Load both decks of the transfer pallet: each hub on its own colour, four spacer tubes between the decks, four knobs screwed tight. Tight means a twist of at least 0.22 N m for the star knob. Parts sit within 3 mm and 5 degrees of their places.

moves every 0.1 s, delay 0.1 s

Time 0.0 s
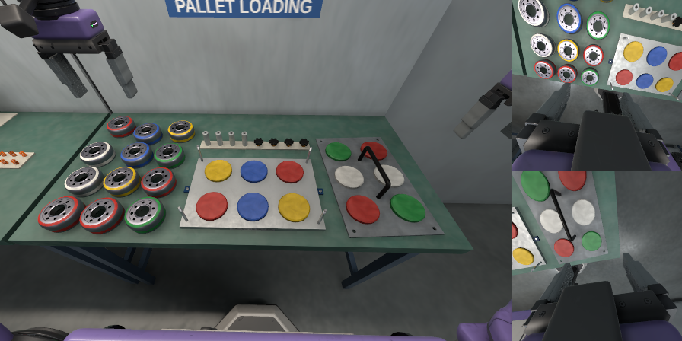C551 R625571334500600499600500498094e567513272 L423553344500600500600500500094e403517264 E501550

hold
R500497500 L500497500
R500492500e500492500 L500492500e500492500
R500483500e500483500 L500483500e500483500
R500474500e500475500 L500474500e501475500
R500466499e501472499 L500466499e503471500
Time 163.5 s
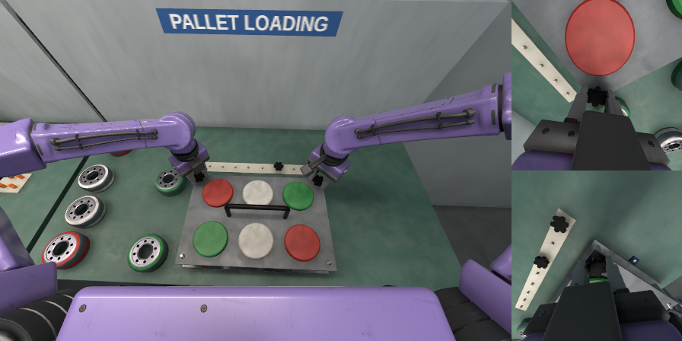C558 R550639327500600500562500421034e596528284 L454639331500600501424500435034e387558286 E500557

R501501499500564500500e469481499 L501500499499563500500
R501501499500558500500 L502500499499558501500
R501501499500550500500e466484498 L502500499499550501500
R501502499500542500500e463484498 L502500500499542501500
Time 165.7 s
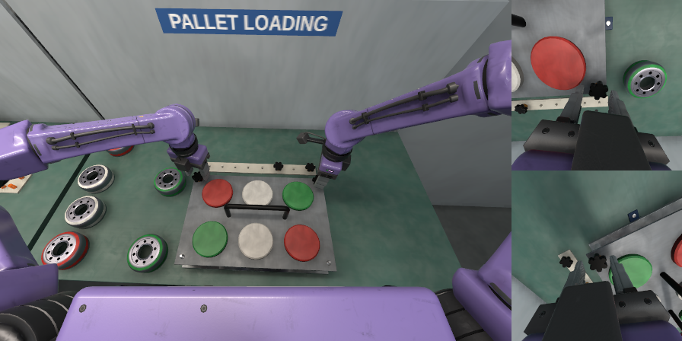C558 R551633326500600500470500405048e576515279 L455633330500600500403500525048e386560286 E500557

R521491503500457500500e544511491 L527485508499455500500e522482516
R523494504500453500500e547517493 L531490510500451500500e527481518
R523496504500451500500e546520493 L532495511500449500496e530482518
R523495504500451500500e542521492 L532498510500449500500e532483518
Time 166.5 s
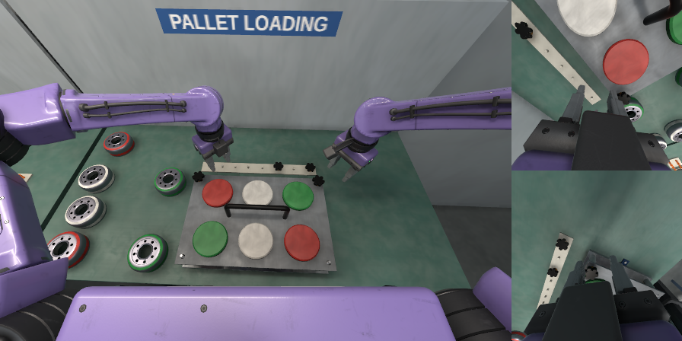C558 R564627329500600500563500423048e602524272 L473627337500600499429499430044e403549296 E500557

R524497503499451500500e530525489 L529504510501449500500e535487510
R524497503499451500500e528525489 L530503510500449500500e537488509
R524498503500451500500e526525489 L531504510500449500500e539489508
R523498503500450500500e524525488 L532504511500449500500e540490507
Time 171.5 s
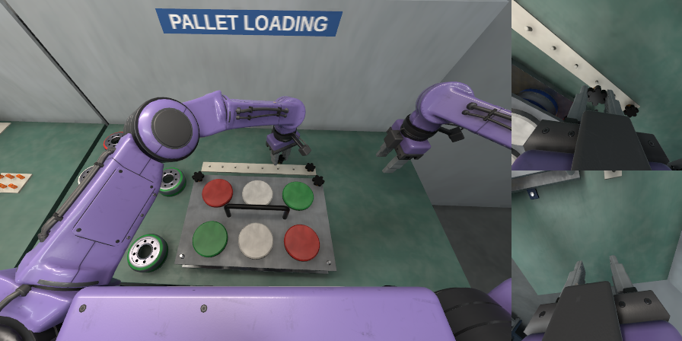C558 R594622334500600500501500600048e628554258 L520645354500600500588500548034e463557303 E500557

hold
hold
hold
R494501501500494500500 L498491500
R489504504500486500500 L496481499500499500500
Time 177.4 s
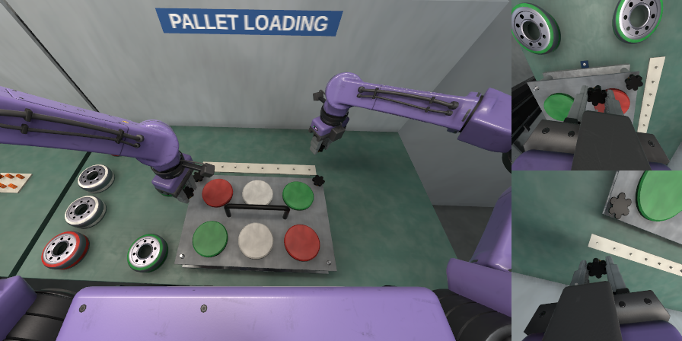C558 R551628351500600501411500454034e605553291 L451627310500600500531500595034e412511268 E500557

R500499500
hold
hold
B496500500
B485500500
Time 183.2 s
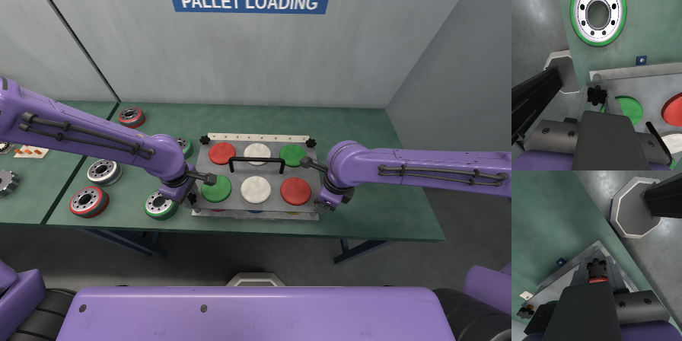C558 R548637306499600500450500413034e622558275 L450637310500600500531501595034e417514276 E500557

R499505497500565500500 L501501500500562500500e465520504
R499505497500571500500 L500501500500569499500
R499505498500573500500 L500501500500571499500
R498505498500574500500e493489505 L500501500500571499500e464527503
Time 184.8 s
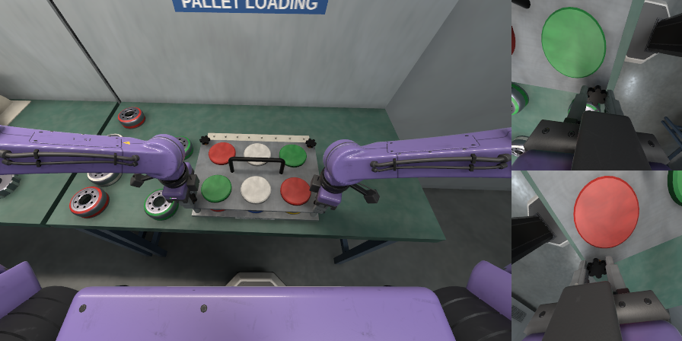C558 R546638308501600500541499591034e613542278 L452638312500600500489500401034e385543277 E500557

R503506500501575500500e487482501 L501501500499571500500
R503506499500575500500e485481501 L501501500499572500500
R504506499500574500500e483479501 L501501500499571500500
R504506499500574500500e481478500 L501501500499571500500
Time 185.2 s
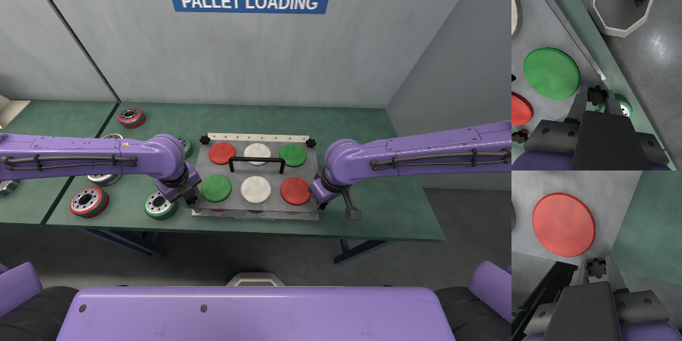C558 R547638309501600500595499532034e609536278 L452637311500600500421500438034e382548277 E500557

R504506498500574500500e478477500 L501501500499571500500
R503506498500575500500e475476500 L501501500500571500500
R503506497500575500500e472475500 L501501500500571500500
R503506497500571500500e471476500 L501501500500567500500
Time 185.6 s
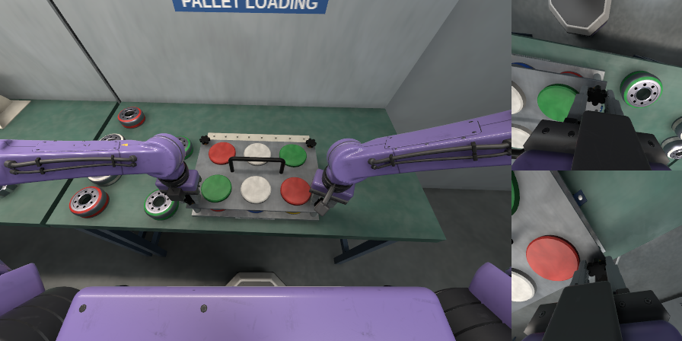C558 R548638308500600499588500452034e603528277 L452637310500600500401500513034e380553277 E500557

R502505498500551500500e477483501 L501501500500549500500
R502505498500529500500e485491502
Re492497503 L501501500500511501500
hold
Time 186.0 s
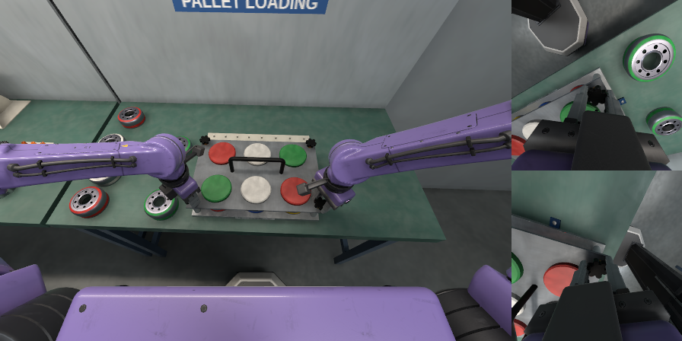C558 R549638307500600500543500410034e596522276 L451637310500600500426500567034e379556277 E500557

hold
hold
R501505499500501499514 L501501500500499500514
R501505499500500499513 L501501500500499500513
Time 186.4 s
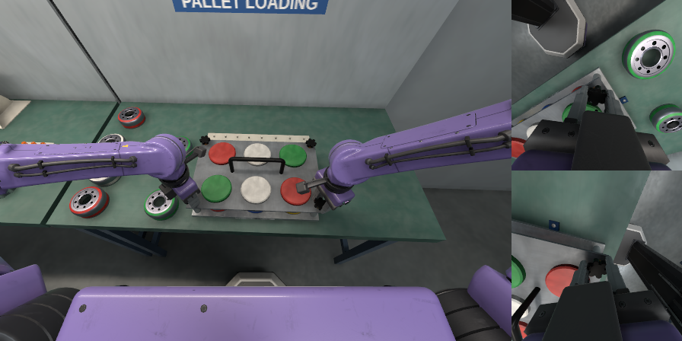C558 R549638307500600500540500408034e596521276 L451638310500600500428500569034e379556277 E500557

hold
R501505499500500500500
hold
hold
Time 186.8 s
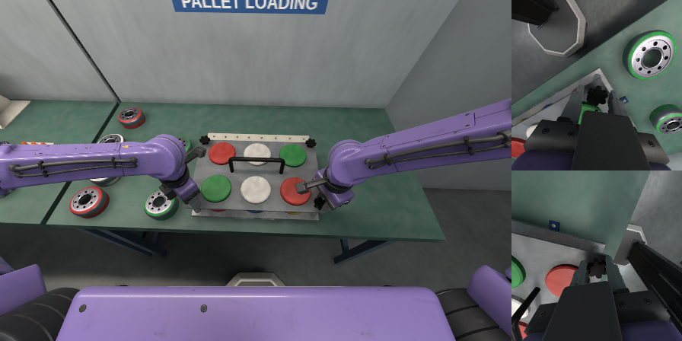C558 R549638307500600500540500408034e595521276 L451638310500600500428500569047e379556277 E500557

R501503500
hold
R500500499500489500500e506505500 L499500500500491500500
R499500499500468500500e515513501 L499500500500475500500
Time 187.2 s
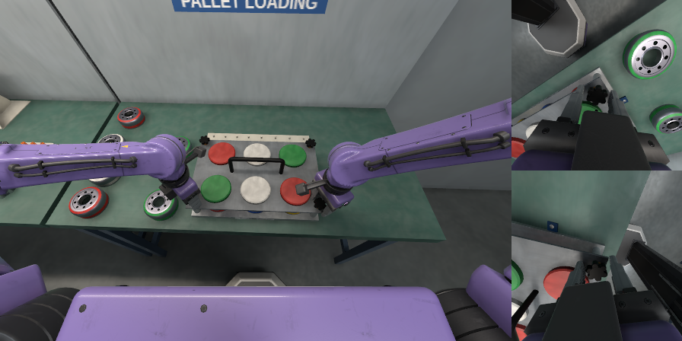C558 R549639307500600500540500408047e595521277 L451638310500600500427500569047e379556276 E500557

R499500500500448500500 L500500500500459501500
R499501500500437500500e525523503 L501500500500450501500
R499501500500433500500e525525503 L501500500500447501500
R499501499500432500500 L500501499500446500500
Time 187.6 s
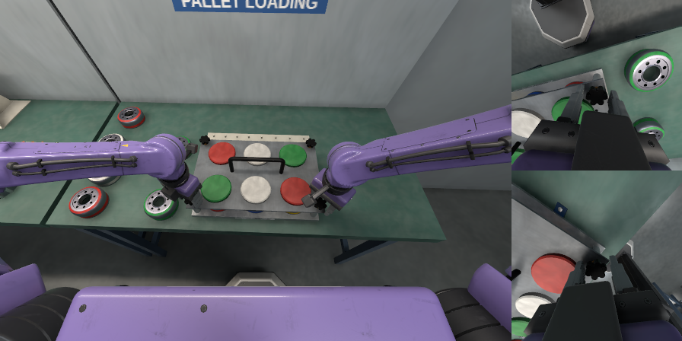C558 R548639307500600500576500435047e600526277 L452637310500600500408500539047e380554277 E500557

R499500499500431500500e521524501 L499501499500446500500
R499500499500431500500 L499500499500446500500
R499499499500431500500e518523500 L500500500500446500500e505490500
R500499500500432500500 L500500500500445500500
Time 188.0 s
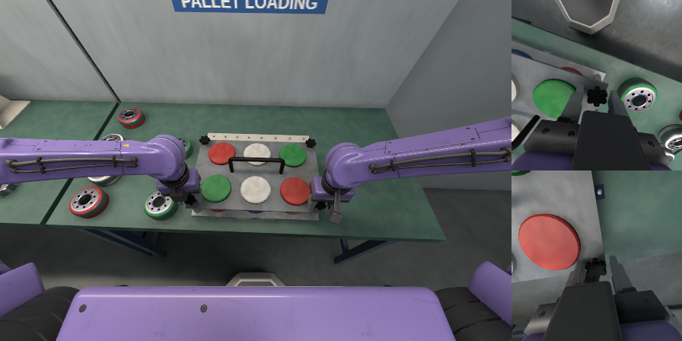C558 R548639307500600500600500506047e608534278 L452638310500600500402500480047e381551277 E500557

R501500500500432499500e514522500 L501500500500445500500
R501500501500432499500 L500499500500445500500e506489501
R500500501500431499500 L500499499500446501500
R500500501500431500500e510518499 L500500500500446500500
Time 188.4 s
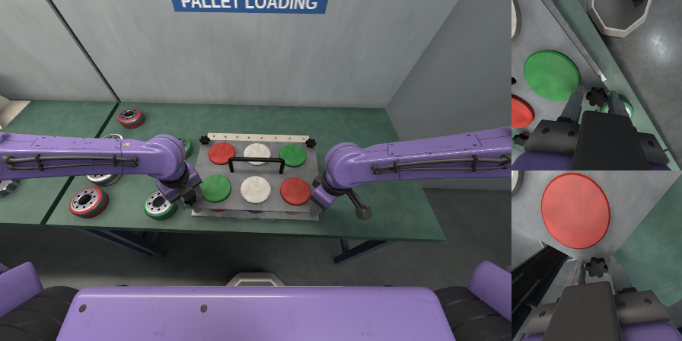C558 R547639308501600500568499574047e612541277 L452638311500600500432500427047e383547277 E500557

R500500500499431500500 L500500500500446500500
R501500499499431500500e510518498 L500500500500446500500e507488500
R501500499500431500500 L500500500500446500500
R500500499500431500500 L500500500500446500500
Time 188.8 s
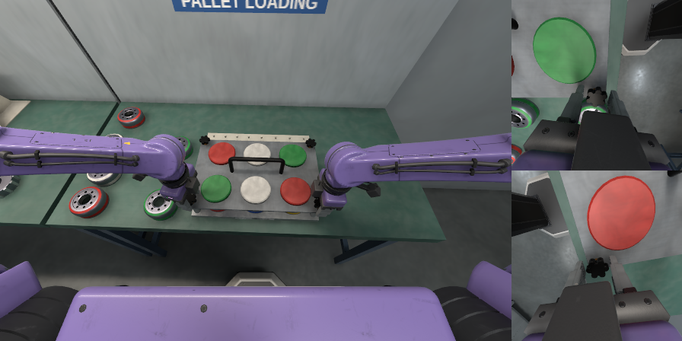C558 R546639307501600500497500600047e615546277 L452638311500600500486500401047e385543277 E500557

R500501500500431500500e507515499 L500500501500445500500e510485501
R500500500500431500500 L499500501499445500500
R500501500500432500500 L499500501499446500500
R500501500500432500500e505513499 L500500500500446500500e513483500
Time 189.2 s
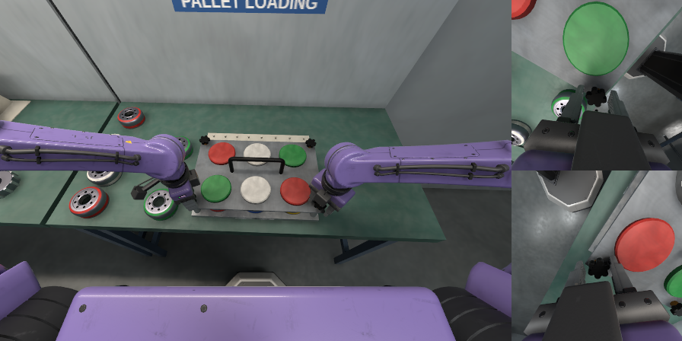C558 R546639306501600501428500569047e618551277 L451638312500600500546500411047e388538277 E500557

R499501500500431500500 L500500499500446501500
R499501500500431500500 L500500499500446501500e515483500
R499500500500431500500 L500500499500446500500
R500500500500431500500e503512499 L500500500500446500500
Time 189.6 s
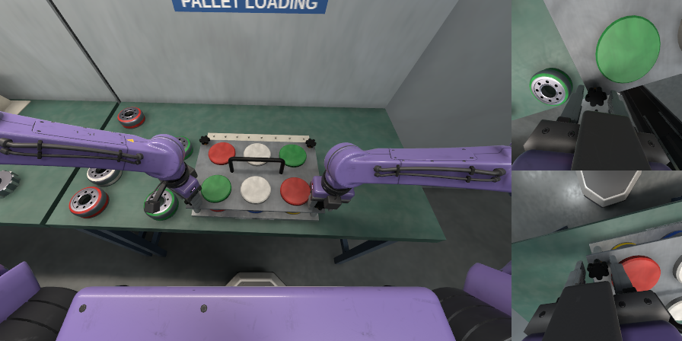C558 R546639306500600501400500499047e619554276 L450638312500600500588500453047e393532278 E500557

R500500500499437500500 L500500500500448500500
R501500500500446500500 L499501500500453500500e517484500
R501500500500461500474 L499500500500464500474
R501501500500477500500 L499500500500479500500
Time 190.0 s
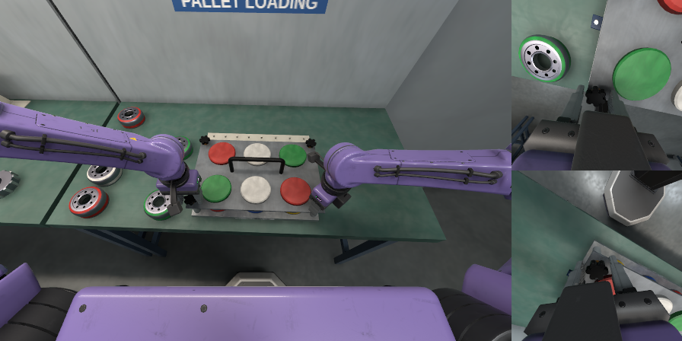C558 R547639306500600500426500433047e620557276 L450638311500600500599500510047e399526277 E500557

L500500500
hold
R500500500500512500500 L500500500500510500500
R500500500500534500500e499498500 L500500500500528500500e487512500
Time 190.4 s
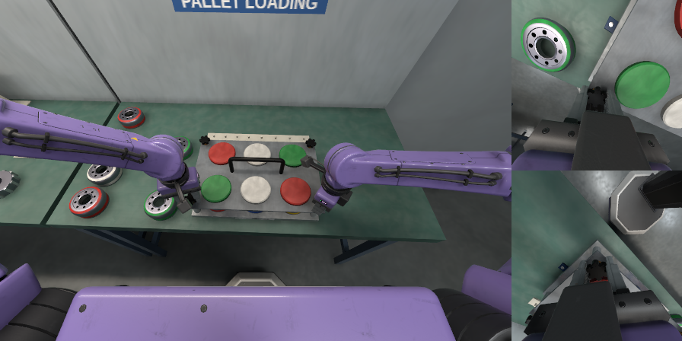C558 R547639306500600500440500420034e621558276 L450638311500600500596500528034e401524277 E500557

R500500500500554500500 L500500500500546500500
R500500500500566500500 L500499500500556500500e477522500
R500500500500570500500 L500499499500560500500
R500500500501571500500e497488501 L500499499500560500500
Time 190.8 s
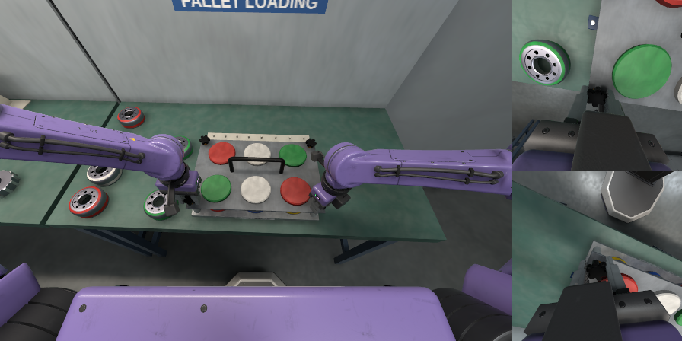C558 R547639305500600500410500455034e620556276 L450638311500600500599500488034e396528277 E500557

R500500501501572500500 L500499499500560500500e481521499
R501500501501572500500 L500499499500560500500
R501500501501572500500e496489501 L500498499500561500500
R502500501501572500500 L500499499500561500500e485520499
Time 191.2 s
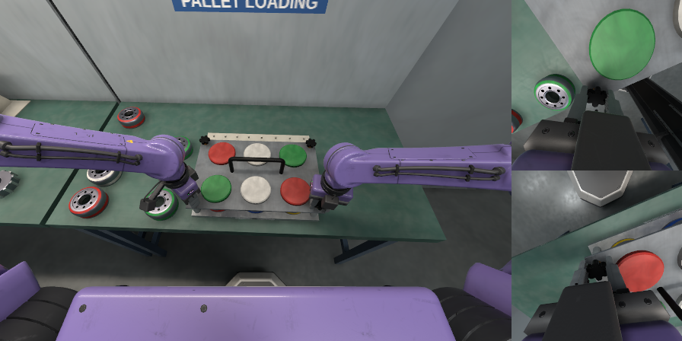C558 R546639306500600500406500533034e618553277 L451638311500600500570500429034e390535277 E500557

R502500501501572500500 L500499499499561500500
R503500501501572500500 L500499500499560500500
R503500500501572499500e493485501 L501499500499560500500e489518499
R503501500501572499500 L501499500499561500500
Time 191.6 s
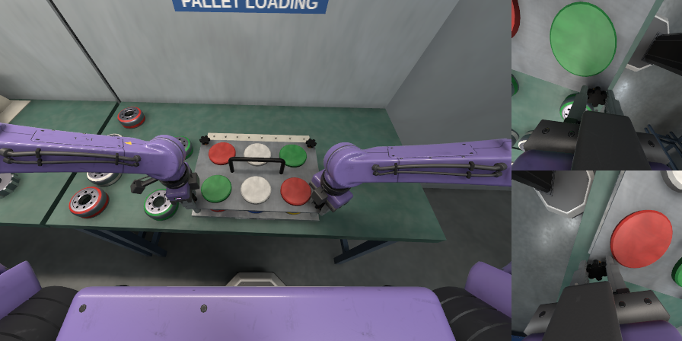C558 R545639307500600500458500591034e617549277 L452638311500600500510500400034e387541277 E500557

R503500500501572499500e492485501 L500499500499561500500
R503500499501572499500 L500499500499561500500
R503500498500572499500 L500499500499560500500
R503500498500572499500e488480500 L500499500500561500500e493514499
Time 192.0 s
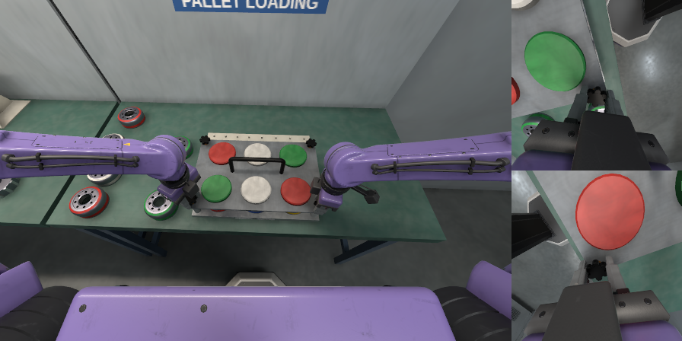C558 R546639308500600500536500593034e614544277 L452638311500600500445500417034e384546277 E500557

R503499498500572499500 L501499500500561500500
R503499498500572499500e487480500 L501499501500561500500
R503499497500572499500 L501499501500560500500
R502499497500572499500e482478500 L501499501500560500500e496512500
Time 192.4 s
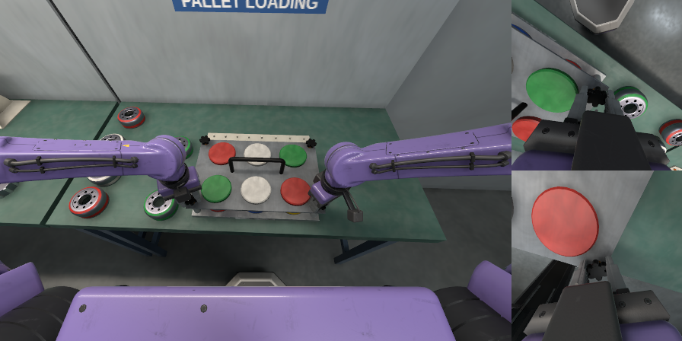C558 R547640308500600500592500539034e610537278 L452638310500600500404500470034e382550277 E500557

R501499496500572499500 L501498501500561500500
R501500496500572500500e477476499 L501498500500561500500
R500500496500572500500e474474499 L502499500500561500500
R500500496500572500500e473475499 L502499500500561499500
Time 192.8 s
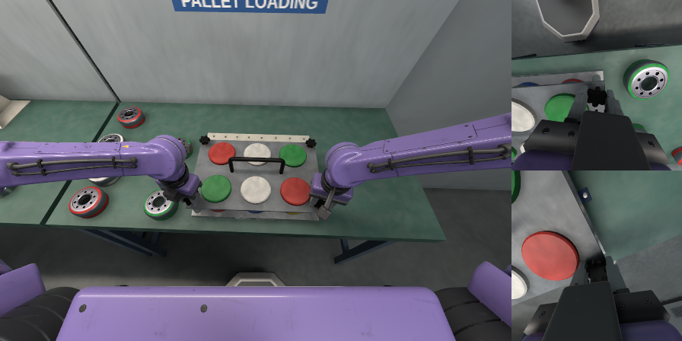C558 R548639308500600500592500461034e604530278 L451638309499600499407500537034e380554276 E500557

R500499496500572500500e470474498 L502499500500561499500
R499499497500572500500e462471497 L502499501500561499500
R499499497500560500500e459472496 L502499501500550499500
R499499498500538500500 L502499501500532499500
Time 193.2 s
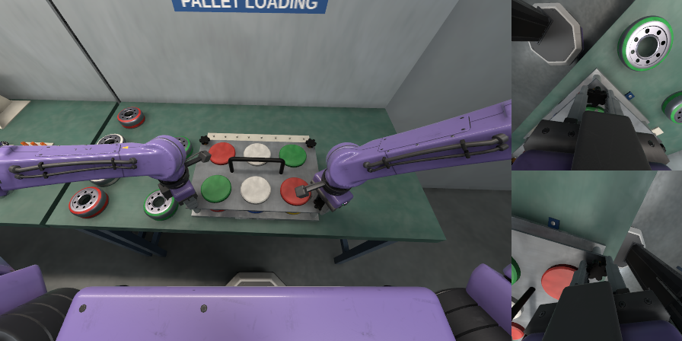C558 R548640307500600500536500407034e595522277 L450638309499600500451500587034e379557276 E500557

R499499498500518500500
hold
hold
hold
